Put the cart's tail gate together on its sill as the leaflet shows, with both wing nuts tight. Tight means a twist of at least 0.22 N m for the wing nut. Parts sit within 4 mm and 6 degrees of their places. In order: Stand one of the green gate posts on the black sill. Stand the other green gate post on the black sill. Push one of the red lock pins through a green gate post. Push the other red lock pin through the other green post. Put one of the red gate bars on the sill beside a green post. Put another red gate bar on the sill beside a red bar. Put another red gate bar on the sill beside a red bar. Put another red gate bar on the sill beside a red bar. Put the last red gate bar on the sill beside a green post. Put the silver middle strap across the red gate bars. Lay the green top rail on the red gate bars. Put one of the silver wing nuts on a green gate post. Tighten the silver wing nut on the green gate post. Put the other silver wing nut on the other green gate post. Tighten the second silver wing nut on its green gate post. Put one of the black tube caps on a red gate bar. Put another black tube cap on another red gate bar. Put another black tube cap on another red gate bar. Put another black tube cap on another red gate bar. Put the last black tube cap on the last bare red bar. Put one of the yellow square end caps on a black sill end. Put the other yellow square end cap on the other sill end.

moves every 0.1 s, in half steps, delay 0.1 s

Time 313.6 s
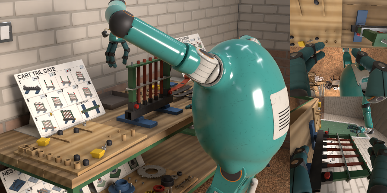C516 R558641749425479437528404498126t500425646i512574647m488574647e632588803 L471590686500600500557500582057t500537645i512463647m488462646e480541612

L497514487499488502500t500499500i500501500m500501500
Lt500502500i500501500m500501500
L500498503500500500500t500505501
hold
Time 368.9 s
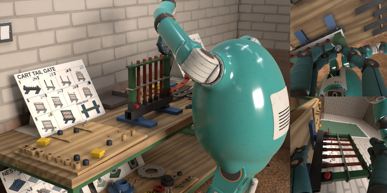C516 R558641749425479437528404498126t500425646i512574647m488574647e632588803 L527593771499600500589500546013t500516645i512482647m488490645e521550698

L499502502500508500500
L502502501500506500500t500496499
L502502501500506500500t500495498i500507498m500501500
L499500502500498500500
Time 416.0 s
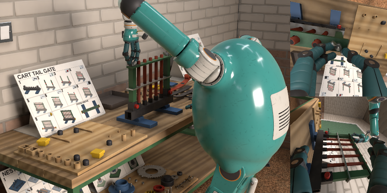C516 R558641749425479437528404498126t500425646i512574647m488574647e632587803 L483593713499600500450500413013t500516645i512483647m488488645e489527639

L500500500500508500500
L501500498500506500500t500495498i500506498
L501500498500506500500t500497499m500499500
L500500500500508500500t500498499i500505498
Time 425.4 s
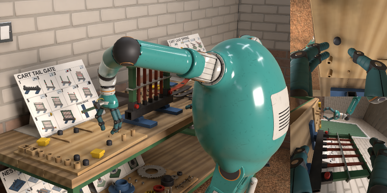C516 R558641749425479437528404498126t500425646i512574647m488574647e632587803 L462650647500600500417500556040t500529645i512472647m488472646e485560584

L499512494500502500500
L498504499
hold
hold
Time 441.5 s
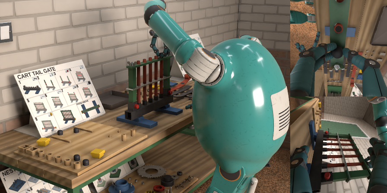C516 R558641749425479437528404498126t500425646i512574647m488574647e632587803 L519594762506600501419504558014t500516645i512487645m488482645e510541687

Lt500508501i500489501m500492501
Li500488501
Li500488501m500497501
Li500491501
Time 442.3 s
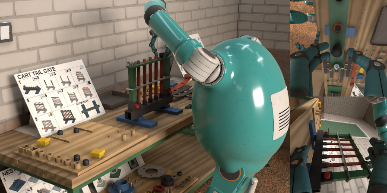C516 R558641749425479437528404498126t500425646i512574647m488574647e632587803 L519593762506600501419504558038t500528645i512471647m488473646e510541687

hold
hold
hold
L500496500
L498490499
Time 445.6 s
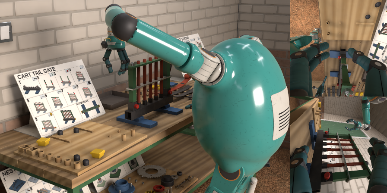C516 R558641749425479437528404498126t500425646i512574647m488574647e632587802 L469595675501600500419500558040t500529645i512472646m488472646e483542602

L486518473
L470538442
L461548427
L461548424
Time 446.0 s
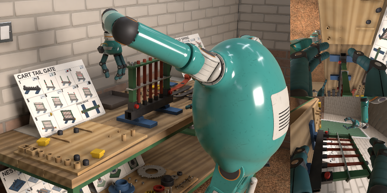C516 R558641749425479437528404498126t500425646i512574647m488574647e632587803 L465600667501600500419501558040t500529645i512472646m488472646e484545597

L463548426
L466546428
L466546431
L466548431
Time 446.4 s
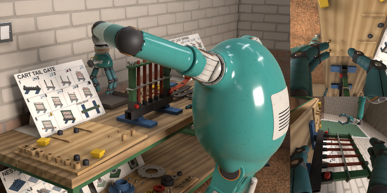C516 R558641749425479437528404498126t500425646i512574647m488574647e632587802 L457611651501600500419501558040t500529645i512472646m488472646e487551585

L466548431
L466550431
L467552429
L464554427
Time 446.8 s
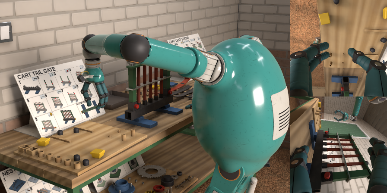C516 R558641749425479437528404498126t500425646i512574647m488574647e632587802 L450621636501600500419501558040t500529645i512472646m488472646e492556576

L463552428
L465550433
L471546443
L478542454
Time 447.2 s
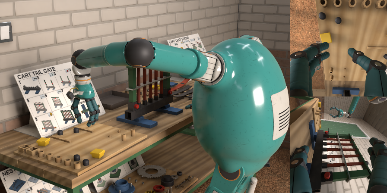C516 R558641749425479437528404498126t500425646i512574647m488574647e632587802 L442633621501600500419501558040t500529645i512472646m488472646e495559572

L485542467
L491544477
L491544480
L491542480
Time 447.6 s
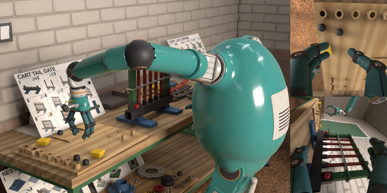C516 R558641749425479437528404498126t500425646i512574647m488574647e632587802 L439642614501600500419501558040t500529645i512472646m488472646e495560571

L493542484
L493540487
L495530491
L498520493
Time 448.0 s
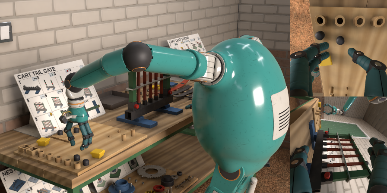C516 R558641749425479437528404498126t500425646i512574647m488574647e632587802 L437651610501600500419501558040t500529645i512472646m488472646e493561572

L500508497
hold
L500500500
hold
R500498500 L500498500502498501500
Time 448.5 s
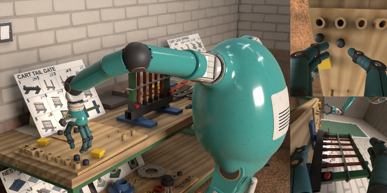C516 R558641749425479437528404498126t500425646i512574647m488574647e632587802 L437653610501600500419501558040t500529645i512472646m488472646e493562573

L503500497502496501500
L505502494499496502500
L506502492500494500500i500501500
L506502492500494500500
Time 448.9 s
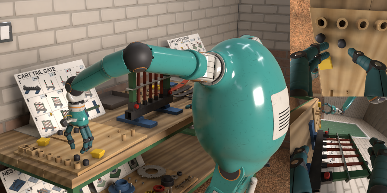C516 R558641749425479437528404498126t500425646i512574647m488574647e632587802 L438653609500600500417500556040t500529645i512472646m488472646e494562572

L508502491500494500500
L508502491500494500500
L506500492500494500500
L506500492500494500500
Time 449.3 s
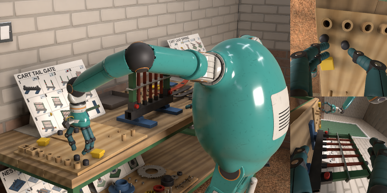C516 R558641749425479437528404498126t500425646i512574647m488574647e632587802 L439653607500600500415500552039t500529645i512472646m488472646e495562571

L506502489500494500500
L506502489500494500500
L508502491500496500500
L508502491500496500500
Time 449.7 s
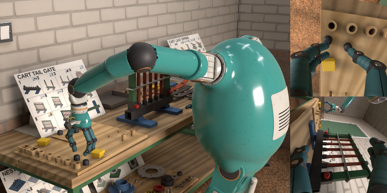C516 R558641749425479437528404498126t500425646i512574647m488574647e632587802 L441654605500600500412500548039t500529645i512472646m488472646e497561569

L508502491500494500500
L508502491500494500500t500499500
L508504491500494500500m500501500
L508504491500494500500
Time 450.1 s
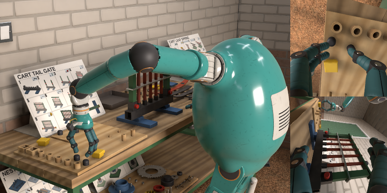C516 R558641749425479437528404498126t500425646i512574647m488574647e632587802 L442654603499600500411499545039t500529645i512472646m488472646e498561568

L508502491500494500500
L508502491500494500500
L506502492500494500500
L506502492500494500500
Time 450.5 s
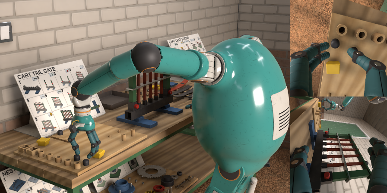C516 R558641749425479437528404498126t500425646i512574647m488574647e632587802 L444655601499600500409499540038t500528645i512472646m488473646e500561566

L503506493
L503510493500498500500
L502510494
L500510497
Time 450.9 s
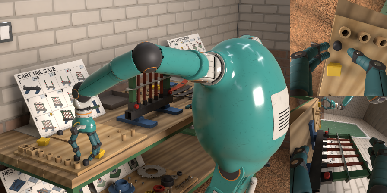C516 R558641749425479437528404498126t500425646i512574647m488574647e632587802 L445656600499600500407499538038t500528645i512472646m488473646e501561566

L500512500i500501500
L500512500
L500512500
L500510500
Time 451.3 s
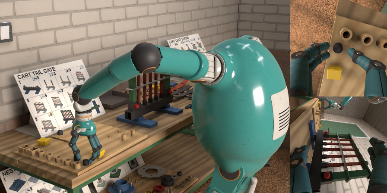C516 R558641749425479437528404498126t500425646i512574647m488574647e632587802 L445659599500600500407499538038t500528645i512473646m488473646e500561566

L500508500
L500508500t500496499i500503500m500502500
L500508500t500499500i500500501m500499500
L500506500t500495499i500503499m500503500
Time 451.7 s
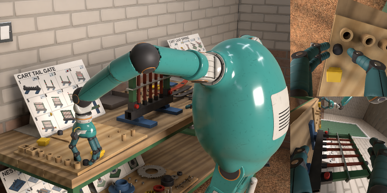C516 R558641749425479437528404498126t500425646i512574647m488574647e632587802 L445661599499600500407499538035t500526645i512474646m488474646e499562567

L500504500t500501501i500499500m500500501
hold
L500502500m500499500
hold
Lt500501500
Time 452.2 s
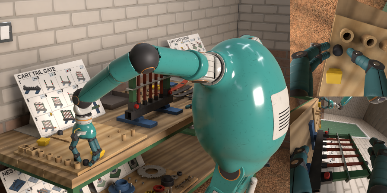C516 R558641749425479437528404498126t500425646i512574647m488574647e632587802 L445662599499600500407499538035t500527646i512474647m488474647e499562567

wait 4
L500502500
hold
L500500500
hold
Lt500494500i500505500m500505500
hold
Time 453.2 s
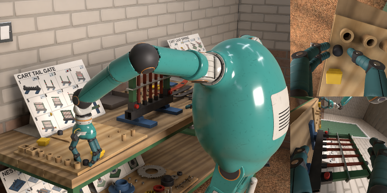C516 R558641749425479437528404498126t500425646i512574647m488574647e632587802 L445662599499600500407499538036t500527646i512474647m488474646e499562567

Lt500494500i500505500
Lt500494500i500505500m500505500
Lt500494500i500505500m500504500
Lt500494500i500505500m500504500
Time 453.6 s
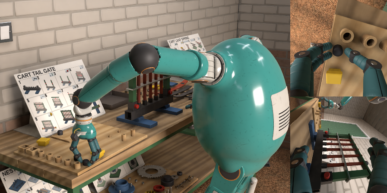C516 R558641749425479437528404498126t500425646i512574647m488574647e632587802 L445662599499600500407499538024t500521646i512479647m488479646e499562567

Lt500494500i500505500m500505500
Lt500497500i500505500
Lt500498499i500501500m500501500
Lt500491496i500506498m500505498
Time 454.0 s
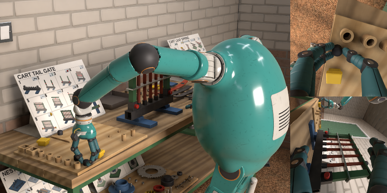C516 R558641749425479437528404498126t500425646i512574647m488574647e632587802 L445662599499600500407499538016t500516646i512483647m488483647e499562567

Lt500484493i500511496m500510496
Lt500479490i500516493m500514494
Lt500481491
Lm500515494
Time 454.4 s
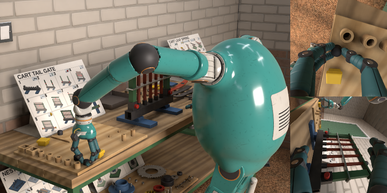C516 R558641749425479437528404498126t500425646i512574647m488574647e632587802 L445662599499600500407499538012t500513645i512484647m488483646e499562567

L500496500
L500492503
L500486500
L501480498
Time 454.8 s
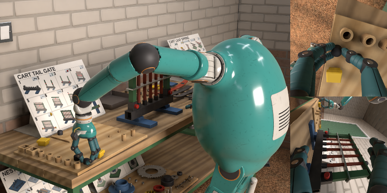C516 R558641749425479437528404498126t500425646i512574647m488574647e632587802 L445661600499600500408499538012t500513645i512484646m488484646e499562567

L500476497
L500470503
L502466510500502500500
L506458521500504500500
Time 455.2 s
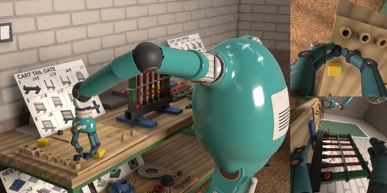C516 R558641749425479437528404498126t500425646i512574647m488574647e632587802 L445655600499600500408499538012t500513645i512484646m488484646e501561566

L513448531500506500500
L519440544500508500500
L524436556498510499500
L526436560500510497500
